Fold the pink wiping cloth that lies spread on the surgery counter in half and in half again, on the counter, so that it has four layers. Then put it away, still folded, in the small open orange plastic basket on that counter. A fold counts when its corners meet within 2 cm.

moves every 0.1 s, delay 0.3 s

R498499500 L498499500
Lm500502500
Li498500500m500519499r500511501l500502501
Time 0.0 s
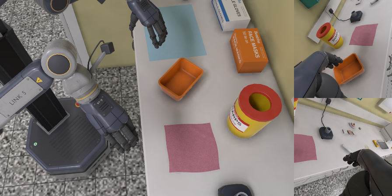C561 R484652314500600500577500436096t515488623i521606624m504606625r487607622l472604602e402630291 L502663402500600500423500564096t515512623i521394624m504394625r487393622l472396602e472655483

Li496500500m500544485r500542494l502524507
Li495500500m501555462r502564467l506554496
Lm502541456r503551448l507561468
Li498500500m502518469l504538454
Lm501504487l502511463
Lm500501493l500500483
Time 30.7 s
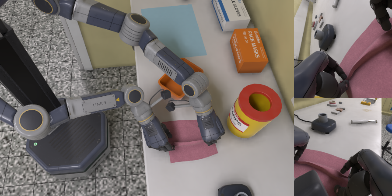C561 R525718327550586506516497401017t514524624i515569626m507543574r490540566l479539559e422665323 L561720330534594505484501599000t515460622i517445623m507455563r490457556l478459551e492666413

Rt499500500 L499500500
hold
R499503499t499504500i500494500
R499503497
R499503495i500494500
R499503493t499504500i501494500
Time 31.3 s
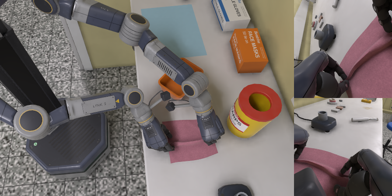C561 R525719327550586507516498401016t516525624i515569626m507543574r490540566l479539559e421665323 L561720330534594505484501599000t515460622i517445623m507455563r490457556l478459551e492666413

R499503493t499504500i501494500
R499503493t498505500i501494500
R499503494t498505500i501494500
R499502495t497505500i500494500
R498503496t497506499i500494499
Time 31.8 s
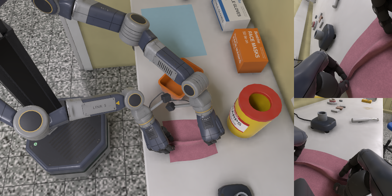C561 R525720325550586507517498401008t517528625i516559626m507543574r490540566l479539559e421665322 L561720330534594505484501599000t515460622i517445623m507455563r490457556l478459551e492666413

R498503497t497507499i500494498
Rt497507499i501494498
Ri500497500
Rt497506500
Rt497507499
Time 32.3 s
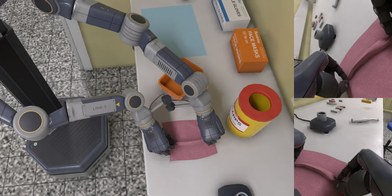C561 R525720324550586507517498401000t518534625i517550625m507543574r490540566l479539559e421665322 L561720330534594505484501599000t515460622i517445623m507455563r490457556l478459551e492666413

Rt497508499
R498503497t497510499
Rt498508497i501494498m500500499
Rt499513495i502489496m500500497r500500498l500501498
Rt499517494i503485494r500500497l501500497
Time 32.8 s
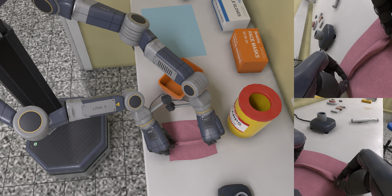C561 R525719324550586507517498401000t517536626i517550625m507543574r490540566l479539559e421665322 L561720330534594505484501599000t515460622i517445623m507455563r490457556l478459551e492666413

Rm500500497l501501497
Rt498516495i502489495m500500498r500500498 Lt501495499i501505499
R498501499t498501499i500505501m500500499r499500500l500500501 L499498500t500501500i500501500m499500502r500501502l500500502
R498500499t497481500i498526503m500500502r500500502 L499497500t500508501i499493501m499501507r500501504l501502507
R498499500t497470500i497538502m500500504 L499496500t499512502i498489502m500503508r500502509l501502508
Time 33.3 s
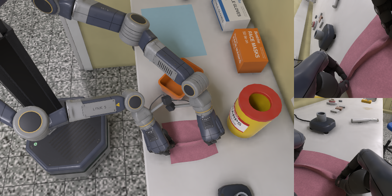C561 R525720323550586507516498401000t518538625i517547624m507543571r490540563l479540556e421665322 L561720330534594505484501599000t515460622i517445623m507455563r490457556l478459551e492666413

R498496500t498469499i499527500r500500502l500500502 L498494500m500501508r500502507
R497492500t498474497i500517498r500500502 L498491500t500506501m500500505l500500503
R498489500t499489498 L498491501m500500502r500500502
R498493502t500499500 L498494501m500499501
R498497504t500505501 Lr500500501
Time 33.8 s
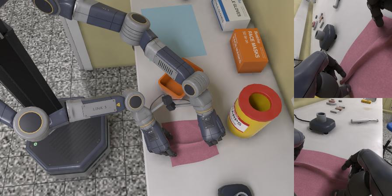C561 R525719323550586506516498401037t515510625i515580626m507543574r490540565l479539558e421665322 L561718330534594505484501599010t515471624i515435626m506457572r490460564l479461559e492666413

R498499505 L498498500
R498499504 Lm500500501
R497499504 L497499501
R497499504 Le501497499
R498499504 L498499501
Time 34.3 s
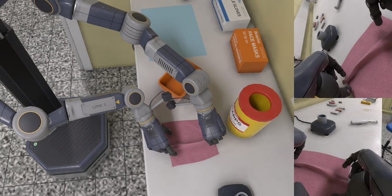C561 R525716325550586506516498401042t515507624i515586625m507543574r490540566l479539559e421664322 L561716330534594505484501599012t515472624i515434626m506456574r490460566l479461559e492665414

R498499504501500500500
R498499504 L498499501
R498499504
R497499504 L498499501
R497500504 L498499501500501500500
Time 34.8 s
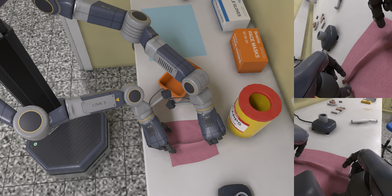C561 R525716327550586507516499401042t515508624i515586625m507543574r490540566l479539559e421664322 L561716331534594505484501599012t515472624i515434626m507457574r490460566l479461559e493664415

R498500504500501500500 L497499501
R498499504
R498498504 L498499501
R498499504
hold
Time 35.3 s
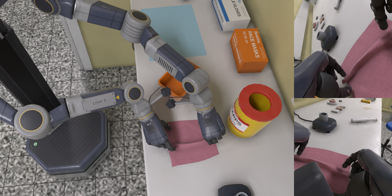C561 R524717329550586507515499401042t515508624i515586625m507543574r490540566l479539559e422665323 L560716331534594504485501599012t515472624i515434626m507457574r490460566l479461559e493664415

hold
hold
hold
R498500496t500497500i499503500 L498499502t500503500i500497500
R499501493 L498500503
R499503494i500503500 L498503503
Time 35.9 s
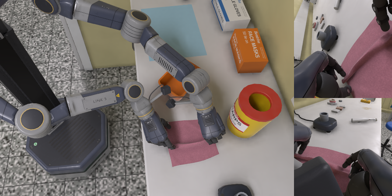C561 R524716330550586507515499401042t515508624i515586625m507543574r490540566l479539559e422665324 L560716331534594504485501599012t515472624i515434626m507457574r490460566l479461559e493665415

R499505498e501499502 L498505501
R498507500e501499503 L498507500
R498507501 L498507500
R498505500 L498504500
hold
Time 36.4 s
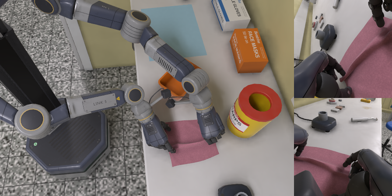C561 R525719328550586507515499401046t515505624i515589625m507543574r490540566l479539559e422665323 L560718332534594504485501599016t515475624i515432626m507456575r490460566l479461559e492666416

hold
Rt499504500i500495500 Lt501495500i500505500
Rt499505500 Li500506500
Ri500495500 Lt501494500
Rt499505500i500495500 Lt501495500i501508499
Ri500495500 Lt501496500i501507499
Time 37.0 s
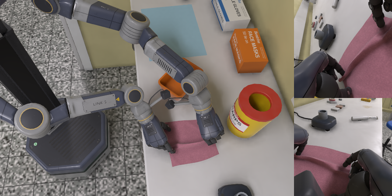C561 R524720328550586507516499401046t516505624i515588625m507543574r490540566l479539559e422665324 L560719332534594504485501599016t514475624i515432626m507456575r490460566l479461559e492666415

Rt499505500i500495500 Lt501495500i501507500
Rt498500500i499495500 Lt501495500i501505500
Ri499495500 Lt501494500i501505500
Ri500495500 L499503501t501495500i501506500
Ri500495500 Lt501494500i501506500
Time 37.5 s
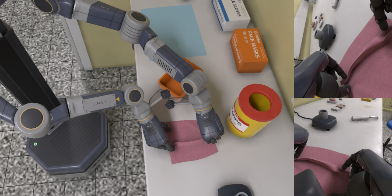C561 R524720329550586507516499401039t517508624i515580625m507543574r490540566l479539559e422665324 L560719332534594504485501599005t514469625i516441625m507456575r490460566l479461559e492666415

Ri500495500 Lt500494500i501507499
Ri500495500 Lt500494500i501508498
Ri500495500 Lt500492499
Ri500494500 Lt501494498i501505498
Ri500494500 Lt502490497i502509497m500500498r500500499l500500499
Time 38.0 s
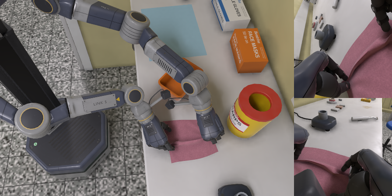C561 R525720328550586507515499401038t517506624i515574626m507543574r490540566l479539559e422665324 L560719332534594504485501599000t515463625i516446626m507456575r490460566l479461559e492666415

Ri500494500 Lt502486495i502514495m500500497r500500497l500500497
Ri500493500 Lt502485495i502515495m500500497l501500497
Ri500493499 Lm500500497r500500497
Ri500493499 Lm500500497r500500497l501499498
Ri500493499 Lm500500497l500500498
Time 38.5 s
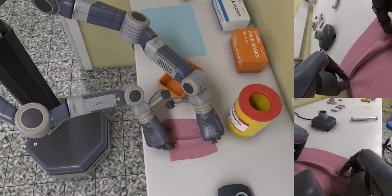C561 R525720328550586506515498401035t517506624i515569626m507543574r490540566l479539559e422665324 L560719332534594504485501599000t514461625i516447626m507456573r490460565l478460558e492666415

Lm500500497r500500497l500500498
Ri500496500 Lm500500497r500500497l500500498
Ri500496500 Lm500500497l500499498
Lm500500497r500499498l500499498
Ri500496500 Lm500500497l500499498
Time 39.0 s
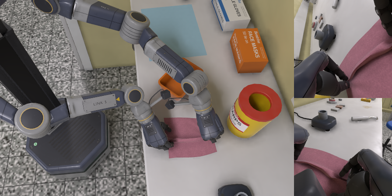C561 R525720328550586507515499401029t517507624i516559625m507543574r490540566l479539559e422665324 L560719332534594504485501599000t514462625i516448626m507456568r490460560l479460555e492666415

Ri500496500 Lm500499498r499499498
Ri500496500 Lm500499498r499499499l500499499
Ri501495499
Ri501495499 Lr500498499
hold
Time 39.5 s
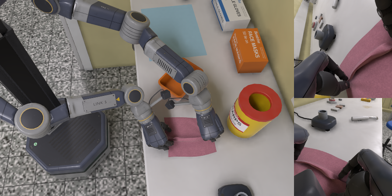C561 R525720328550586507515499401027t517507624i516554626m507543574r490540566l479539559e422665324 L560719332534594504485501599000t514462625i516448626m507456564r490459557l478459552e492666415

Ri500497499
Rt498507500i500499500
Rt499512500i501496499m500500498r500500498l500500499
Rt499516499i502492497m500500497r500500497l500500497
Rt499517498i502489495m500500497l501500497
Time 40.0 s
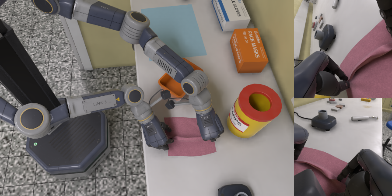C561 R525720328550586507515499401024t517507624i517548625m507543574r490540566l479539559e422665324 L560719332534594504485501599000t514462625i516448626m507455562r490457556l478458551e492666415

Rt498515498i501491496m500500497r500500497
Rt498510499m500500497r500500497l501501498
Rt498509499i500499500m500500497l500500498
Rt499509499m500500497r500500497l500500498
Rt499509498m500500497l500500498 L499503502
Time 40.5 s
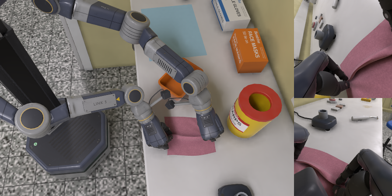C561 R525720329550586507516499401003t518522623i519537620m507543571r490540563l479539556e422665324 L560719332534594504485501599000t514462625i516448626m507455562r490457556l478458551e492666415

Rt499510498m500500497r500501497l500501498
R498501499m500500497l500501498 L499502502
R498499499 L499500502
R499496499m500501498r499501498l500501499 L499497502
R499492499l500501499 L499493501
R498489500t498507499i499499500m500501499 L498489500t502487496i502511496
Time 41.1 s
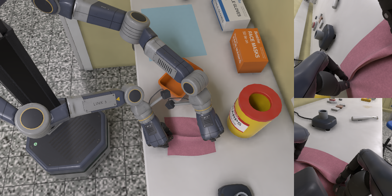C561 R525720329550586507516499401002t517524624i519539621m507543565r490541558l479541552e422665324 L560719332534594504485501599000t514462625i516448626m507455562r490457556l478458551e492666415

R498488498498500500500t498503499i499503501m500501500r500502500 L497487498498500499500t501491497i501508497m500500501
R498487496497500499500t498503500m500500502r500501501l501499501 L498487496496500499500m500500502r500501502l501501501
R498487496497500499500r500500502l501499502 L499487497t501489497m500500503l501501502
R499489497m500499503 L499488498498500500500i501507498r500501502
R499493499r500500502 Lm500501502
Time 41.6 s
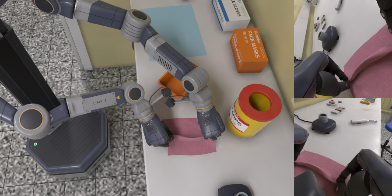C561 R525715328550587505515497401002t516526624i518542622m507545563r490542556l478542551e422664323 L560715331534594503485503599000t514463626i517449625m507455563r490457556l478458551e493665417

Rr500500501l500500501 L498498500r500500501l500500501
hold
hold
L498499500
hold
Lm500500501
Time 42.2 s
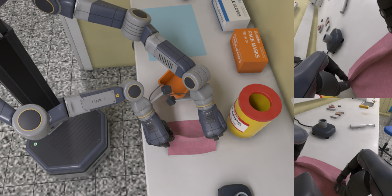C561 R525712327550586504515495401001t515527624i518543622m507544566r490542559l478541554e422662322 L560712330534594500485506599000t514462626i517448626m507456566r490458559l478459554e493664417

hold
hold
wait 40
R499494495497501500500 L499493496498501499500
R499488489495501499500 L499487492495501499500
R500483484493501499500 L499482487493501499500
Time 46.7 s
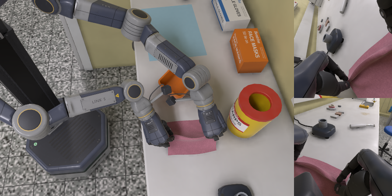C561 R525712327550586504515495401001t515527624i518543622m507544566r490542559l478541554e422662322 L561712330534594500485506599000t514462626i517448626m507456567r490458559l478459554e493664417

R500481480491501499500 L500481483491501498500
R500482477490501498500 L500482480490501498500
R501484476490502498500 L500485480489502499500
R501487476489502498500 L500487479489502499500
R501489477489501499500e502494500 L500490479489501498500
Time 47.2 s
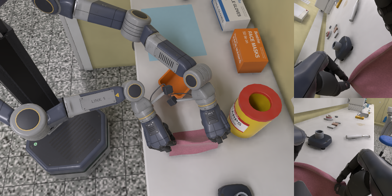C561 R526705318552585492513483402001t515527624i518543622m507544566r490542559l478541554e422660321 L561704323536592488487518598000t514462626i517448626m507456567r490458559l478459554e493664416

R500493480491501499500e501495500 L499493481491501498500
R500495484493501499500 L500495486493501499500
R499497491496501499500 L499496493
hold
hold
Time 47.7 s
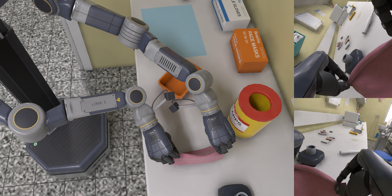C561 R527699306553581475510465407001t515527624i518543622m507544566r490542559l478541554e423657319 L563699312538588470490536593000t514462626i517448626m507456567r490458559l478459554e491666409

hold
hold
hold
hold
hold
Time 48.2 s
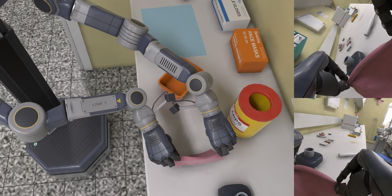C561 R527699304553580473510463408001t515527624i518543622m507544566r490542559l478541554e423657320 L563699311538587468490538592000t514462626i517448626m507456567r490458559l478459554e490666408

hold
hold
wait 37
R498495501498500500500 L498495501498500499500
R498490502497500500500 L497491503496500499500
R498486504496500499500 L497488505496500500500
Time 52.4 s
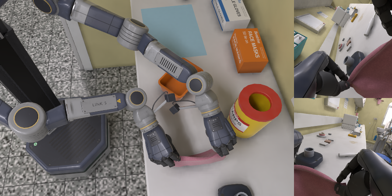C561 R527699304553580473510463408001t515527624i518543622m507544566r490542559l478541554e423657320 L563699311538587469490538592000t514462626i517448626m507456567r490458559l478459554e490666408

R497485505495500499500 L497487505496500500500e502500508
R497487505496500500500 L497487504496500499500e502500507
R498490503497500500500 L497490503497500499500e501501504
L498494502498500500500
R498498500
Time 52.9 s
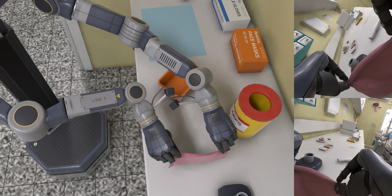C561 R527693306554578468509456410001t515527624i518543622m507544566r490542559l478541554e423655320 L563694312538585463490544589000t514462626i517448626m507456567r490458559l478459554e491667412

hold
hold
hold
hold
hold
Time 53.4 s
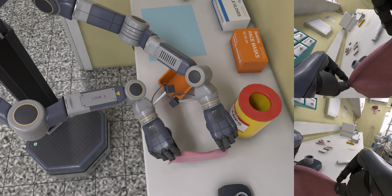C561 R527691306554577466509455411001t515527624i518543622m507544566r490542559l478541554e423654320 L563692312538583461491546588000t514462626i517448626m507456567r490458559l478459554e491668414

hold
hold
hold
hold
hold
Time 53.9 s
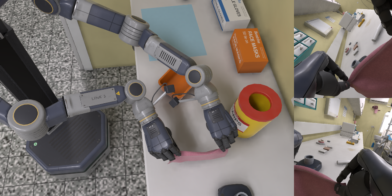C561 R527691306554577466509455411001t515527624i518543622m507544566r490542559l478541554e423654320 L563692313539583461491546588000t514462626i517448626m507456567r490458559l478459554e491668414

hold
hold
hold
hold
hold
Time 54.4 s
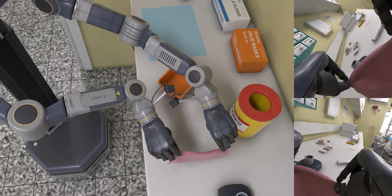C561 R527691306554577466509455411001t515527624i518543622m507544566r490542559l478541554e423654320 L563692313539583461491546588000t514462626i517448626m507456567r490458559l478459554e491668414

hold
hold
hold
hold
hold
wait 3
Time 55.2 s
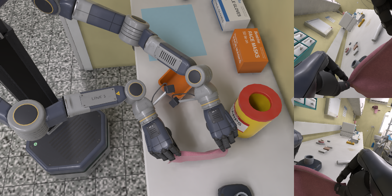C561 R527691306554577466509455411001t515527624i518543622m507544566r490542559l478541554e423654320 L563692313539583461491546588000t514462626i517448626m507456567r490458559l478459554e491668414

hold
hold
hold
hold
hold
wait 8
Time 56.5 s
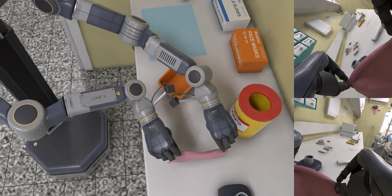C561 R527691306554577466509455411001t515527624i518543622m507544566r490542559l478541554e423654320 L563692313539583461491546588000t514462626i517448626m507456567r490458559l478459554e491668414

hold
hold
hold
hold
hold
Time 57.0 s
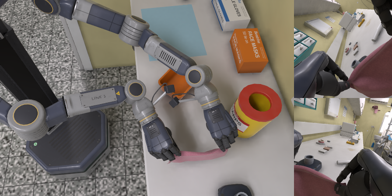C561 R527691306554577466509455411001t515527624i518543622m507544566r490542559l478541554e423654320 L563692313539583461491546588000t514462626i517449626m507456567r490458559l478459554e491668414

hold
hold
hold
hold
hold
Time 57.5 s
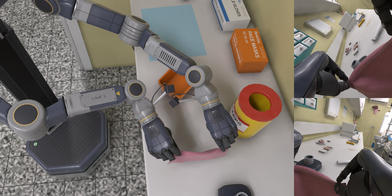C561 R527691306554577466509455411001t515527624i518543622m507544566r490542559l478541554e423654320 L563692313539583461491546588000t514462626i517449626m507456567r490458559l478459554e491668414

hold
hold
hold
hold
hold
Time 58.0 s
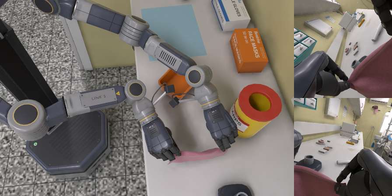C561 R527691306554577466509455411001t515527624i518543622m507544566r490542559l478541554e423654320 L563692313539583461491546588000t514462626i517449626m507456567r490458559l478459554e491668414

hold
hold
hold
hold
hold
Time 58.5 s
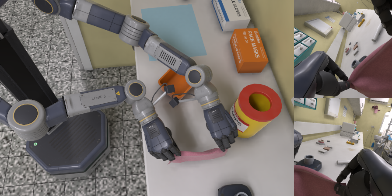C561 R527691306554577466509455411001t515527624i518543622m507544566r490542559l478541554e423654320 L563692313539583461491546588000t514462626i517449626m507456567r490458559l478459554e491668414

hold
hold
hold
hold
hold
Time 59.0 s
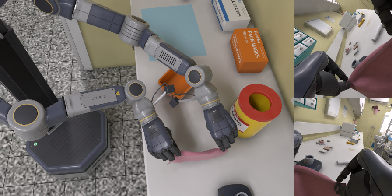C561 R527691306554577466509455411001t515527624i518543622m507544566r490542559l478541554e423654320 L563692313539583461491546588000t514462626i517449626m507456567r490458559l478459554e491668414

hold
hold
hold
hold
hold
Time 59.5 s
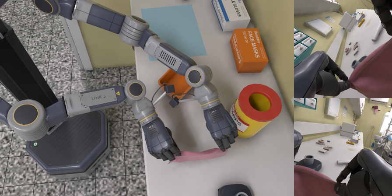C561 R527691306554577466509455411001t515527624i518543622m507544566r490542559l478541554e423654320 L563692313539583461491546588000t514462626i517449626m507456567r490458559l478459554e491668414

hold
hold
hold
hold
hold
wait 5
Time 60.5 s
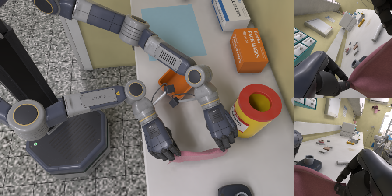C561 R527691306554577466509455411001t515527624i518543622m507544566r490542559l478541554e423654320 L563692313539583461491546588000t514462626i517449626m507456567r490458559l478459554e491668414

R498503502499499499500 L497503503500500499500
R497506505 L496507506499499498500
R497509507498498499500 L496509509498497498500
R497510508498496499500 L496509511498495498500
R497510507498496499500 L496509513498495498500
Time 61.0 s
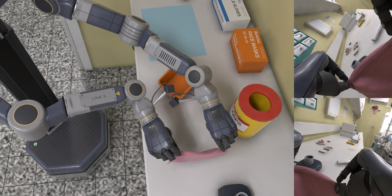C561 R527692307554577466510454412001t515527624i518543622m507544566r490542559l478541554e423655320 L562692313539583461491546588000t514462626i517449626m507456567r490458559l478459554e491668414

R497509507499496499500 L496508512498496499500
R498509507499497499500 L497509510
R498508505499498499500 L497510508499498500500
R498506504499499500500 L497510505
R498505502 L498511502
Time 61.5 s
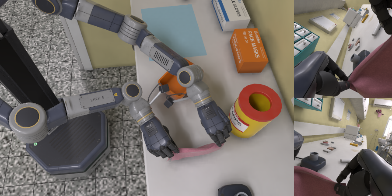C561 R526697311558575467514451414001t515527624i518543622m507544566r490542559l478541554e422658319 L562697319545580461486550586000t514462626i517449626m507456567r490458559l478459554e489676422

R498504501 L498508500
R498502500 L498506500500501500500
hold
R498499500500501500500
hold
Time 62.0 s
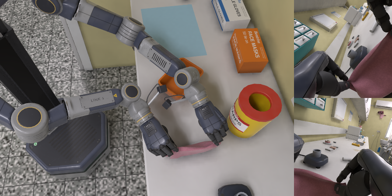C561 R526701313558574467516450415001t515527624i518543622m507544566r490542559l478541554e422660320 L561704321545580461484550585000t514462626i517449626m507456567r490458559l478459554e487680424

hold
hold
hold
hold
L498498499
